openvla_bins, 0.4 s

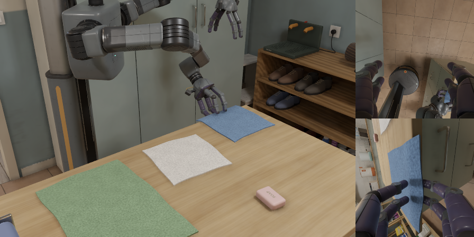R 181 -27 1678, 49 81 -32, -33 51 79, 29, tips 22 -24 176, 22 24 176, -22 24 176, -22 -24 176. L 245 -449 1940, 1 89 46, 66 34 -67, 151, tips 22 88 176, 22 -88 176, -22 -88 176, -22 88 176. Camera 759, -1 -89 -46

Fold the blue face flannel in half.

126 124 128 128 128 128 25 128 132 128 128 123 128 128 123 128 128 133 128 128 128 128 128 128 128 255 128 128 128 128 128 128 128 128 128 128 128 128
